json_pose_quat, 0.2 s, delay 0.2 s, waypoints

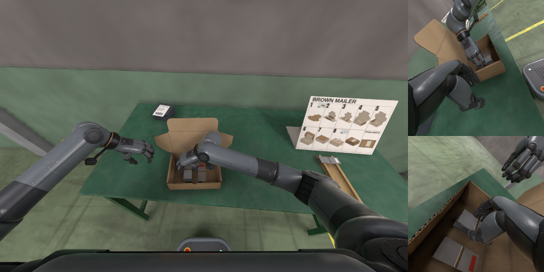R 446 74 44, -1 0 -100, -2 100 0, 34, tips 16 27 123, 26 78 124, 6 78 124, -14 43 56. L 439 270 144, 0 0 -100, -28 96 0, 40, tips 16 -18 124, 26 -75 125, 6 -75 124, -15 -75 121. Base. Head 0 49. Camera 129 0 662, 66 0 -75, 0 -100 0
{"right": {"position": [0.446, 0.074, 0.044], "rotation": [0.004, 0.010, -1.000, 0.002], "gripper": 0.034, "thumb": [0.016, 0.027, 0.123], "index": [0.026, 0.078, 0.124], "middle": [0.006, 0.078, 0.124], "ring": [-0.014, 0.043, 0.056]}, "left": {"position": [0.439, 0.270, 0.144], "rotation": [0.002, 0.140, -0.990, 0.000], "gripper": 0.040, "thumb": [0.016, -0.018, 0.124], "index": [0.026, -0.075, 0.125], "middle": [0.006, -0.075, 0.124], "ring": [-0.015, -0.075, 0.121]}, "base": [0.000, 0.000, 0.000], "head": [-0.002, 0.852]}

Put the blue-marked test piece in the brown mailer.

{"right": {"position": [0.446, 0.074, 0.037], "rotation": [0.000, 0.009, -1.000, 0.003], "gripper": 0.020, "thumb": [0.019, 0.048, 0.117], "index": [0.025, 0.066, 0.123], "middle": [0.006, 0.068, 0.122], "ring": [-0.013, 0.043, 0.056]}, "left": {"position": [0.440, 0.270, 0.144], "gripper": 0.041, "thumb": [0.017, -0.018, 0.124], "index": [0.026, -0.074, 0.124], "middle": [0.006, -0.076, 0.125]}, "head": [-0.005, 0.854]}
